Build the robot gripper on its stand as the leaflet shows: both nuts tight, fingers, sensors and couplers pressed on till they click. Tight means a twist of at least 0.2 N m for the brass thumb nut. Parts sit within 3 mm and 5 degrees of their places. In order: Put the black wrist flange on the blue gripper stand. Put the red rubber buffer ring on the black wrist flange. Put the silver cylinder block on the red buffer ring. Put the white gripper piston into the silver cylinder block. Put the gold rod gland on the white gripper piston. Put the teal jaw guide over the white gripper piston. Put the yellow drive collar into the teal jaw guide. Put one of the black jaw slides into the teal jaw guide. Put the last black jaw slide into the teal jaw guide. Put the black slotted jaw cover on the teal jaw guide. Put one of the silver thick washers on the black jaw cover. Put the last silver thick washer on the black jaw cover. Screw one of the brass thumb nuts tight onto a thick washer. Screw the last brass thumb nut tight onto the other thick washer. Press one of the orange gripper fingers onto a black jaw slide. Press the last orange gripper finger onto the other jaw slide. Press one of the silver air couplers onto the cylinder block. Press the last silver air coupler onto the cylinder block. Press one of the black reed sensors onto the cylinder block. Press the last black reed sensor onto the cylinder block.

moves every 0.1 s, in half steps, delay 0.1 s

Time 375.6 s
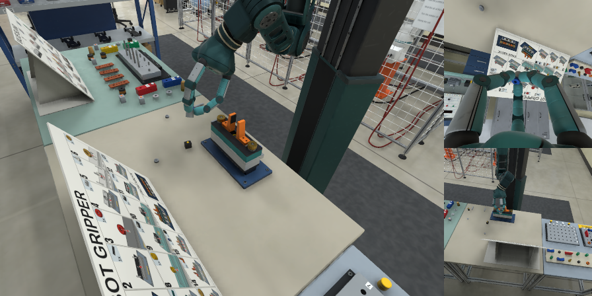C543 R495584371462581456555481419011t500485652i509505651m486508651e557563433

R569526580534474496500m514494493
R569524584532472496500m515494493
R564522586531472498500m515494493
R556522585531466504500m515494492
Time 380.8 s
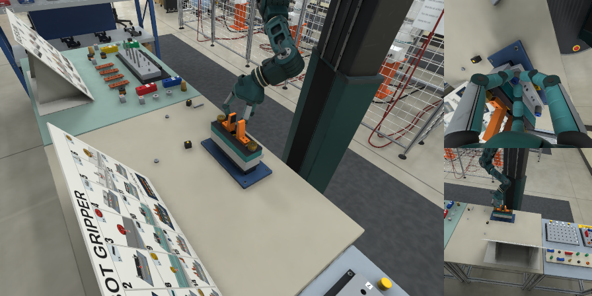C543 R519624406471594483589519458017t500482652i511506651m483510652e547549470

R500488500i504502501
R500478500t500499500i505503501m501500500
R500470500i505503501m499500501
R500456500
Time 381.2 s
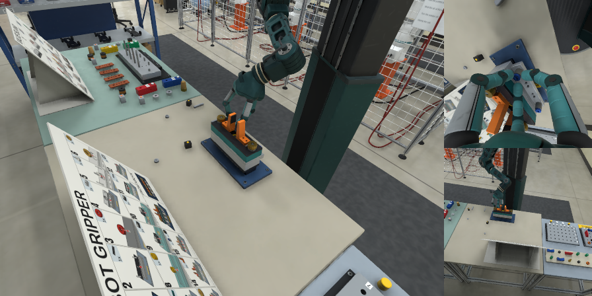C543 R519619406471594483589519458020t500481652i515509652m484509652e547549471

R500438500t500499501
R500420500t500499500
R498412499
R499420497
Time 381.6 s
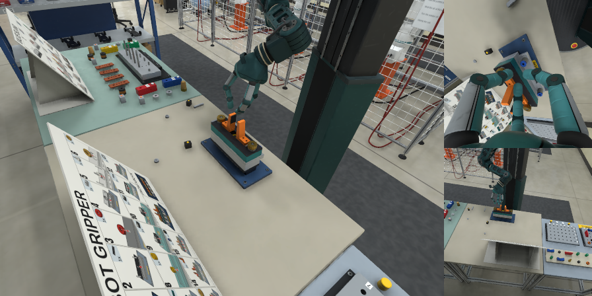C543 R519602406472594483589519458022t500480652i517510652m483510653e547547474

R499436497
R498464499
hold
R498500499
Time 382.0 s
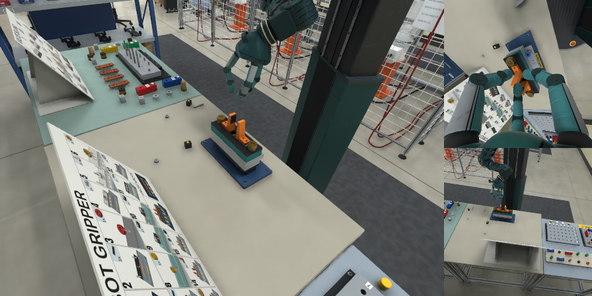C543 R519594406472594483589519458022t500480652i517510652m483510653e548547474

hold
hold
R500498500
R500490500e498490499
R500478500e498478499
